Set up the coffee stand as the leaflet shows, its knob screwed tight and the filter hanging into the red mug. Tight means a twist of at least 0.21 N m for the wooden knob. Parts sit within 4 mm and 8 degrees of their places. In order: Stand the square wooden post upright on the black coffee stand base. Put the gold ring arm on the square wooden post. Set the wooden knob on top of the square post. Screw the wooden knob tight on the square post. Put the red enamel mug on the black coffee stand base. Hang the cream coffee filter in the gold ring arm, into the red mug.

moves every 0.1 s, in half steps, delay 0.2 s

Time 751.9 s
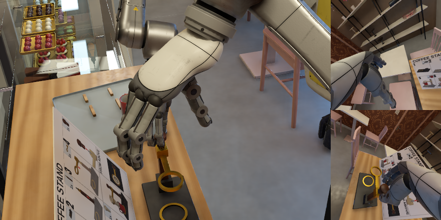C536 R483680471500600500473500404035t514525634i525576635m506576635r489543568e485583568 L491603374500600500583500556104t509510633i525388635m507387635r489387631e575600347

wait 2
Rt501504500i500498500m500497500
Rt501505500i500496500m500495500
Rt501505500
Rt501504500i500496500m500495500
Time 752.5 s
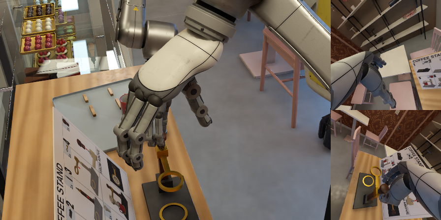C536 R483680471500600500473500404035t514525634i525576635m507576635r489543571e485583568 L491603374500600500583500556104t509510633i525388635m507387635r489387631e575600347

Rt500499500i500496500m500496500
Rt500501500i500501500m500499500
Rt501509497i500498499m500497498r500500498
Rt501515496i500496499m499495498r500500497
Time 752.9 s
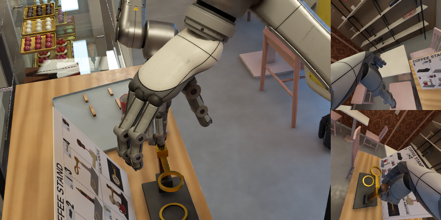C536 R483680471500600500473500404026t515529634i525571635m507571636r489543571e485583568 L491603374500600500583500556104t509510633i525388635m507387635r489387631e575600347

Rt501511497i500497499m499496498r500500497
Rt501511497i499497499m500495498r500500497
Rt501513497i499495499m500494498r500500497
Rt501515496i499494499m500493498r500500497
Rt501515496r500500497
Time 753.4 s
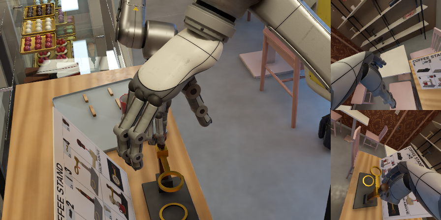C536 R483680471500600500473500404023t515531633i525570635m507570635r489543567e485583568 L491603375500600500583500556104t509510633i525388635m507387635r489387631e575600347

Rt500508498i500497499m500497499r500500499
Rt500499500i500501500m500501500r500500502
hold
Rt500499500i500501500m500501500
Ri500502500m500501500
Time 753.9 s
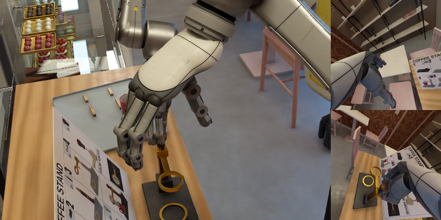C536 R483680471500600500473500404025t515530634i526571635m507571635r489543566e485583568 L491603375500600500583500556104t509510633i525388635m507387635r489387631e575600347

Rt500499500m500502500
Rt500498500i500503500m500503500
Rt500497500
Rt500498500i500501500
Ri500501500m500502500r500500502
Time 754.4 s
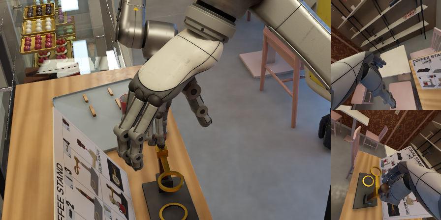C536 R483680471500600500473500404031t515527634i525574635m507574635r489543567e485583568 L491603374500600500583500556104t509510633i525388635m507387635r489387631e575600347

Rt500499500i500502500m500502500r500500503
Rr500500503
Rt500499500m500501500r500500502
hold
Rt500503500i500498500m500497500r500500501
Rt501504500i500497500m500495500
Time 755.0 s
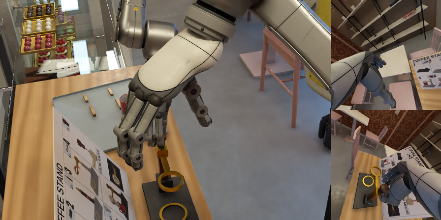C536 R483680471500600500473500404035t514526634i526576635m507576635r489543571e485583568 L491603374500600500583500556104t509510633i525388635m507387635r489387631e575600347

hold
Rt500503500i500497500m500495500
Rt500498500i500497500
hold
Rt500499500i500500501m500499500
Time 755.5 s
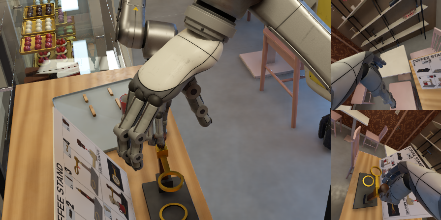C536 R483680471500600500473500404027t515529634i526572635m507571635r489543571e485583568 L491603375500600500583500556104t509510633i525388635m507387635r489387631e575600347

Rt501508499i500499500m500497499r500500499
Rt501512498i499497499m500495498r500500497
Rt501511498
Rt501510498i500497499m500493498r500500497
Rt500505499i500498500m500497499r500500499
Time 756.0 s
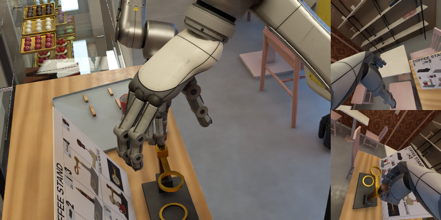C536 R483680471500600500473500404024t515530634i525570635m507570635r489543569e485583568 L491603375500600500583500556104t509510633i525388635m507387635r489387631e575600347

Rt500499500i501500500m499500500r500500502
Ri500501500m500501500
Rt500499500m500501500
Rt500499500i500502500m500501500
Rt500499500i500502500m500502500
Rt499496500i500504500m500504500
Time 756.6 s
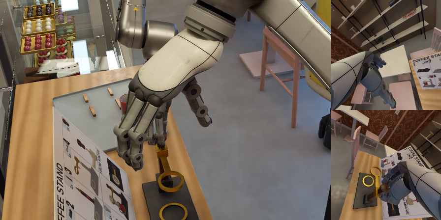C536 R483680471500600500473500404028t515528634i526572635m506571636r489543570e485583568 L491603374500600500583500556104t509510633i525388635m507387635r489387631e575600347

hold
Rt500498500m500504500
Ri500502501r500500501
hold
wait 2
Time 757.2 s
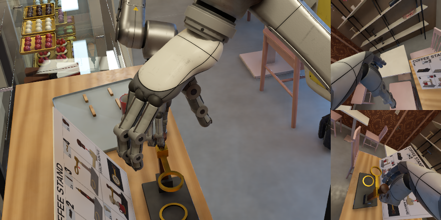C536 R483680471500600500473500404035t514525634i526576636m507576636r489543571e485583568 L491603374500600500583500556104t509510633i525388635m507387635r489387631e575600347

hold
Rt501503501i500495500m500496500
Rt501505501i500494500m500494500
Rt501505500i500493500
Rt500503499i500498499m500499499
Rt501508498i499496499m500497499r500500499
Rt501514497i499494498m500495498r500500497
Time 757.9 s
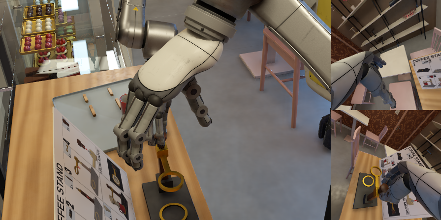C536 R483680471500600500473500404026t515529635i526571636m506571636r489543571e485583568 L491603375500600500583500556104t509510633i525388635m507387635r489387631e575600347

Rt502519494i499491497m500492497
Rt502519494i499490497m500492497r500500497
Rt501518494m500492497r500500497
Rt501517495r500500497
Rt501517495r500500497
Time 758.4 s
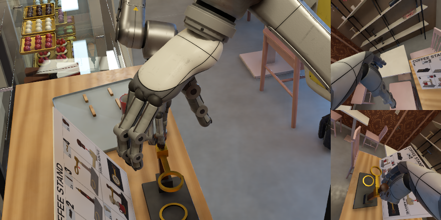C536 R483680471500600500473500404022t515532634i526569635m507570635r489543567e485583568 L491603375500600500583500556104t509510633i525388635m507387635r489387631e575600347

Rt501517496r500501497
Rt501517496i499492498r500501497
Rt500509498i499496499m500496499r500500499
Rt500500499i499500500m500501500r500499502
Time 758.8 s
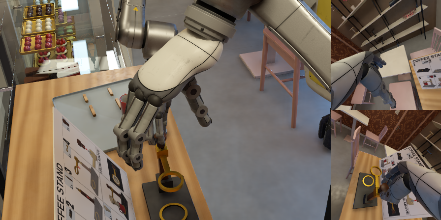C536 R483680471500600500473500404022t515531634i526569635m507569635r489544563e485583568 L491603375500600500583500556104t509510633i525388635m507387635r489387631e575600347

Ri500501500
Rt500500499
Rt500500499i500501500m500501500
Rt500499500i500501500m500502500
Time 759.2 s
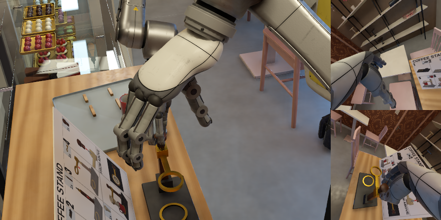C536 R483680471500600500473500404025t515529634i526570635m507571635r489543565e485583568 L491603374500600500583500556104t509510633i525388635m507387635r489387631e575600347

Rt499496500i500505500m500505500
Rt499495501i500505500r500500503
Rt499497500r500500505
Ri500502500r500500505
Rm500501500
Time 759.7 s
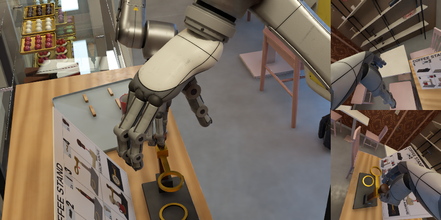C536 R483680471500600500473500404033t515526634i526574635m507575635r489543565e485583568 L491603374500600500583500556104t509510633i525388635m507387635r489387631e575600347

Ri500501500r500500502
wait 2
Rt500502500i500496500m500497500
Rt501504500i500495500m500496500
Ri500495500
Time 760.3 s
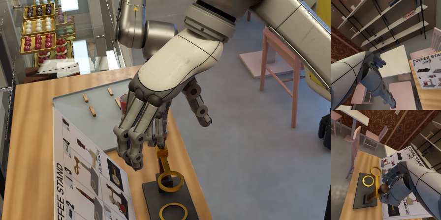C536 R483680471500600500473500404036t514525634i526576635m507577635r489543571e485583568 L491603375500600500583500556104t509510633i525388635m507387635r489387631e575600347

Ri500495500m500496500
Rt500502501m500496501
Rt500503501
Rt500499500m500501500
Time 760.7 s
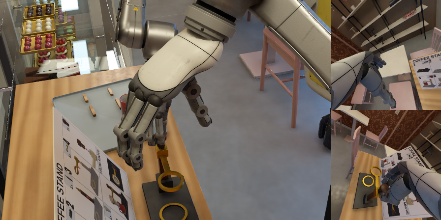C536 R483680471500600500473500404027t515528634i526570635m507572635r489543571e485583568 L491603375500600500583500556104t509510633i525388635m507387635r489387631e575600347

Rt500508498i499495499m500497498r500501499
Rt501516495i499492497m500493496r500500497
Rt501516495
Rt501513496i499492498m500494498r500500497
Rt501514496m499493498r500500497
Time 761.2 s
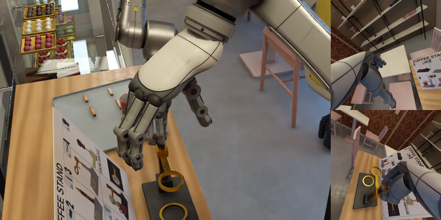C536 R483680471500600500473500404022t515530634i526568635m507569634r489543569e485583568 L491603374500600500583500556104t509510633i525388635m507387635r489387631e575600347

Rt501516496i498491498m499492498r500500497
Rt501516496r500500497
Rt501516496m500493498r500501497
Rt500508498i499496499m500497499r500500499
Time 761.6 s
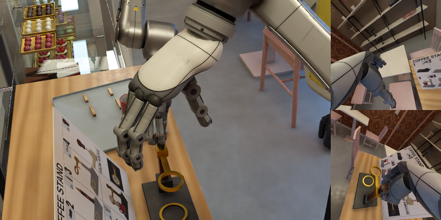C536 R483680471500600500473500404022t515530634i526568635m506569635r489543566e485583568 L491603374500600500583500556104t509510633i525388635m507387635r489387631e575600347

Rt500500499i501500500m500500499r500500502
Rt500499500i500501500m500501500
Ri500501500m500501500
Rt500499500i500501500m500501500
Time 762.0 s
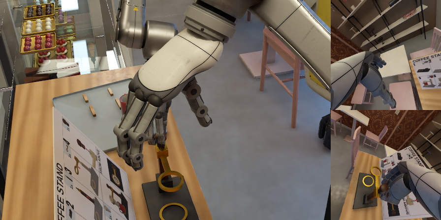C536 R483680471500600500473499404023t515529634i526568636m506569635r489544564e485583568 L491603374500600500583500556104t509510633i525388635m507387635r489387631e575600347

Ri500501500m500501500
Rt499496500i500505500m500506500
Ri500507500r500500503
Rr500500504
Rt500499500r500500504
hold
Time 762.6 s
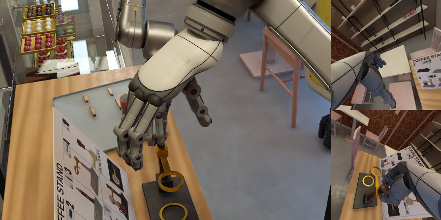C536 R483680471500600500473500404035t514525634i526575636m506576635r489544568e485583568 L491603374500600500583500556104t509510633i525388635m507387635r489387631e575600347

hold
Rr500500501
hold
Rt500503501i499496500m500497501
Rt501504501i499494500m500496501
Rt501504500i500494500m500495500
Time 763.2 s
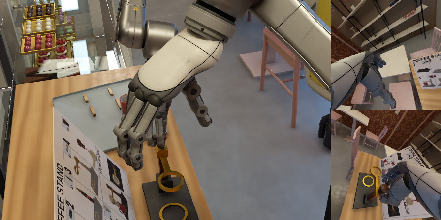C536 R483680471500600500473500404035t514525634i526576636m506576635r489544571e485583568 L491603374500600500583500556104t509510633i525388635m507387635r489387631e575600347

Rt501506500i500495500m500495500
Rt500505499i500498499m500497499
Rt501512497i499495498m500495498r500500498
Rt502519494i499492497m500492496r500500497
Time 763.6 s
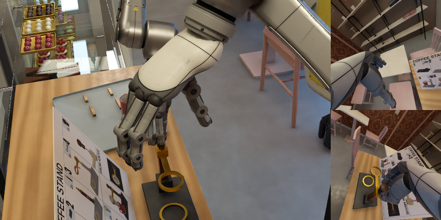C536 R483680471500600500473500404025t515530634i526570635m506570636r489544571e485583568 L491603375500600500583500556104t509510633i525388635m507387635r489387631e575600347

Rt502519494i499491497r500500497
Rt501519494m500491497r500500497
Rt501519494i498491498r500500497
Rt501519494r500500497
Rt501518495r500500497
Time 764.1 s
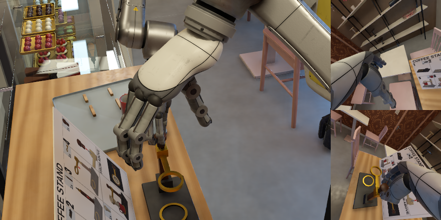C536 R483680471500600500473500404022t515532634i526569635m507569635r489544567e485583568 L491603375500600500583500556104t509510633i525388635m507387635r489387631e575600347

Rt501517495m500492497r500501497
Rt500509498i500496499m500496499r500500499
Rt500501500i500501500m500501500r500500502
Rt500499500
Ri500501500m500501500
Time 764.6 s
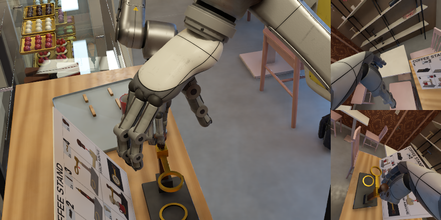C536 R483680471500600500473500404023t515530634i526569635m507570635r489544564e485583568 L491603374500600500583500556104t509510633i525388635m507387635r489387631e575600347

Ri500501500m500501500
Rt500500499m500501500
Rt499496500i500505500m500505500
Rt499495500i500505500m500505500r500499503
Rr500499504
Rt500499500i500502500r500500504
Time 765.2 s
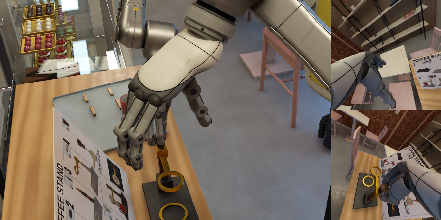C536 R483680471500600500473500404031t515527634i525573635m507574635r489544566e485583568 L491603374500600500583500556104t509510633i525388635m507387635r489387631e575600347

hold
Rr500500502
Rr500500501
hold
Rt501503500i500497500m500496500
Rt501505500i500495500m500495500
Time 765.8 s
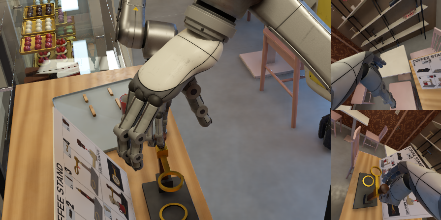C536 R483680471500600500473500404035t514525634i526576635m507576635r489543571e485583568 L491603374500600500583500556104t509510633i525388635m507387635r489387631e575600347

Rm500495500
Rt501504500i500495500m500495500
Rt499500500i500499500m500499500
Rt501509498i499496499m500496498r500500499
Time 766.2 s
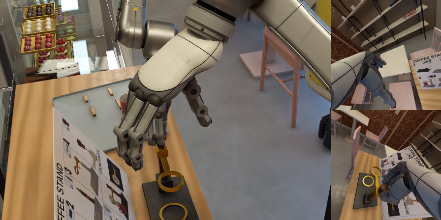C536 R483680471500600500473500404026t515529634i526571635m507571636r489543571e485583568 L491603375500600500583500556104t509510633i525388635m507387635r489387631e575600347

Rt501516496i499494498m500493497r500500497
Rt502520494i499492497m500491496
Rt501519494r500500497
Rt501515495i499493498m500492497r500500497
Rt501515496r500500497
Rt501515496r500500497
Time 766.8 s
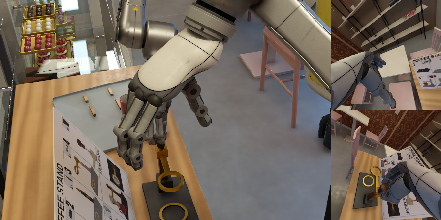C536 R483680471500600500473500404022t516532634i525569635m507570635r489543568e485583568 L491603375500600500583500556104t509510633i525388635m507387635r489387631e575600347

Rt501515496r500501497
Rt500508498i500496499m500496499r500500499
Rt500501500i500501500m500500501r500500502
Rt500499500m500501500
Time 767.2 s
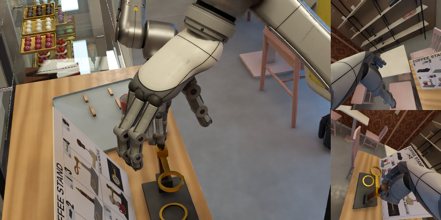C536 R483680471500600500473500404024t515530634i526570635m507570636r489544565e485583568 L491603375500600500583500556104t509510633i525388635m507387635r489387631e575600347

Ri500501500
Rt500500499i500501500m500501499
Rt500500499i500502500m500501500
Rt500497500i500504500m500504500
Ri500503500
hold
Ri500501500m500502500r500500502
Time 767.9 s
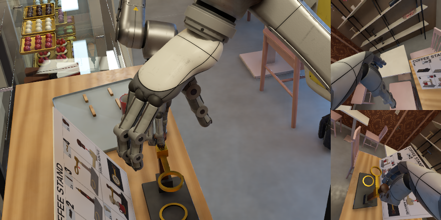C536 R483680471500600500473500404031t515527634i526574635m507574635r489544566e485583568 L491603374500600500583500556104t509510633i525388635m507387635r489387631e575600347

Rt500499500i500502500r500500504
hold
Rt500499500r500500503
hold
Rt500502500i500498500m500497500
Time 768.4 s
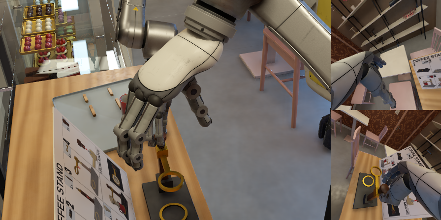C536 R483680471500600500473500404034t515526634i526576635m507576635r489544570e485583568 L491603374500600500583500556104t509510633i525388635m507387635r489387631e575600347

Rt501504500i500497500m500496500
Rm500496500
Rt500503500i500497500m500496500
Rt500503500i500497500m500496500
Rt500498500i500497500
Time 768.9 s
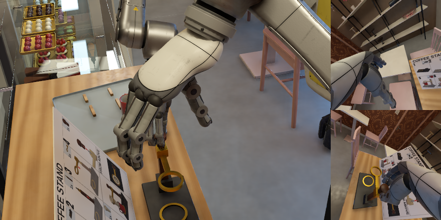C536 R483680471500600500473500404028t515529634i526573635m507572635r489544571e485583568 L491603375500600500583500556104t509510633i525388635m507387635r489387631e575600347

Ri500497500m500501500
Rt500507499i500499500m500497499
Rt501516497i499496499m499493498r500500497
Rt501514497
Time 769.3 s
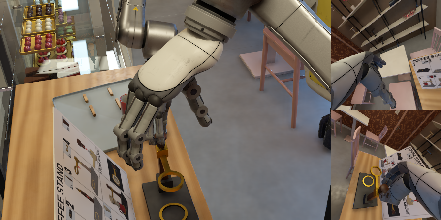C536 R483680471500600500473500404026t515528634i526570635m507571635r489544571e485583568 L491603374500600500583500556104t509510633i525388635m507387635r489387631e575600347

Rt501514496i499495498m500493497r500500497
Rt501514496m500493497r500500497
Rt501515496i499493498m500491497r500500497
Rt501515496r500500497
Rt501515496r500501497
